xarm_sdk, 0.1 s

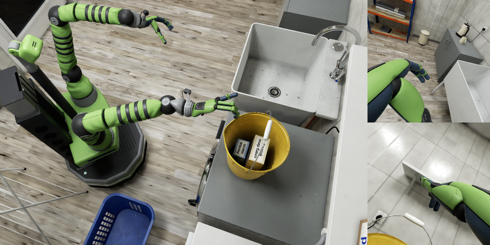R 639 -655 1267, 64 -55 -54, 41 -35 84, 0, tips 73 112 92, 22 80 122, 5 84 129. L 648 5 1098, 49 -56 -67, -58 -78 23, 118, tips 15 27 141, 23 -110 144, 6 -110 144. Camera 306 -1035 2249, 15 41 -90, 90 -43 -5
right.set_servo_cartesian([638.9, -655.0, 1267.1, 122.4, 0.1, 49.2])
right.set_gripper_position(0)
right.move_thumb(73.1, 112.2, 91.6)
right.move_index(22.2, 79.9, 121.8)
right.move_middle(4.8, 83.6, 129.3)
left.set_servo_cartesian([647.9, 4.6, 1097.7, 160.9, -45.1, -22.5])
left.set_gripper_position(850)
left.move_thumb(15.1, 27.5, 140.9)
left.move_index(23.2, -110.2, 143.8)
left.move_middle(6.1, -110.3, 143.7)

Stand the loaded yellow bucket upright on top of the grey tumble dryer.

finish()
